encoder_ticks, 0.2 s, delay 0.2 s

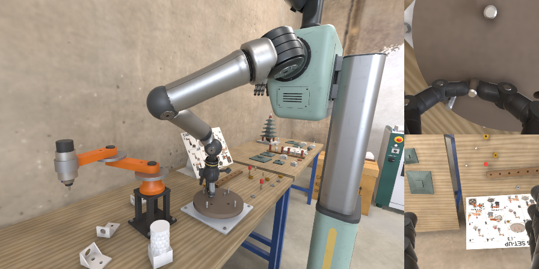R joints 3 126 16 123 -83 40 40, 366 -407 532, 0 0 -100, 0 100 0, 126, tips 0 -75 145, 23 74 147, 0 74 147, -23 74 147. L joints 62 39 -108 113 -55 -38 114, 359 136 56, 11 -9 -99, -76 63 -14, 6, tips 0 14 129, 23 -87 140, 0 -10 130, -23 -87 140. Torso joints 885. Base. Camera -128 801 496, 62 -76 -19, -77 -64 4
2086,3482,2227,3452,1105,2502,2505,126,0,-75,145,23,74,147,0,74,147,-23,74,147,2749,2495,817,3330,1428,1621,3347,6,0,14,129,23,-87,140,0,-10,130,-23,-87,140,885,0,0,2048

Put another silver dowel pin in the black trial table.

2086,3482,2227,3452,1105,2502,2505,126,0,-75,145,23,74,147,0,74,147,-23,74,147,2740,2493,815,3320,1440,1618,3335,0,0,11,128,23,-88,140,0,-7,129,-23,-87,140,885,0,0,2048
